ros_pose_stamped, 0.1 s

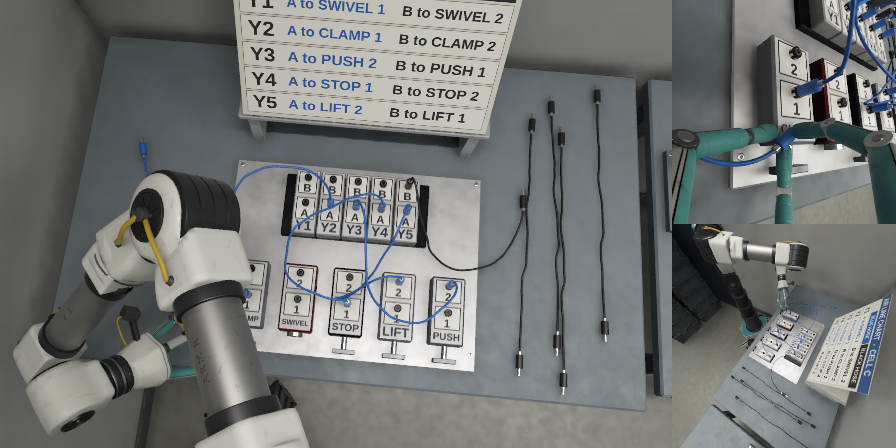R 335 -273 49, -9 -75 -65, -90 -22 38, 13, tips 0 -13 198, 13 7 198, -10 5 198. Base. Camera 148 -366 1083, 19 -15 -97, -64 -77 -1
pose: {position: {x: 0.3351, y: -0.2725, z: 0.0489}, orientation: {x: 0.757, y: -0.504, z: 0.186, w: 0.371}}
gripper: {position: 0.0133}
thumb: {thumb_x: 0.0000, thumb_y: -0.0131, thumb_z: 0.1982}
index: {index_x: 0.0129, index_y: 0.0075, index_z: 0.1984}
middle: {middle_x: -0.0096, middle_y: 0.0055, middle_z: 0.1984}
base: {forward: 0.0000, left: 0.0000, turn_left: 0.000}

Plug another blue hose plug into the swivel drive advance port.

pose: {position: {x: 0.3347, y: -0.2735, z: 0.0487}, orientation: {x: 0.758, y: -0.504, z: 0.185, w: 0.370}}
gripper: {position: 0.0000}
thumb: {thumb_x: 0.0000, thumb_y: -0.0105, thumb_z: 0.1973}
index: {index_x: 0.0053, index_y: 0.0039, index_z: 0.1965}
middle: {middle_x: -0.0038, middle_y: 0.0026, middle_z: 0.1962}
base: {forward: -0.0001, left: 0.0001, turn_left: 0.000}
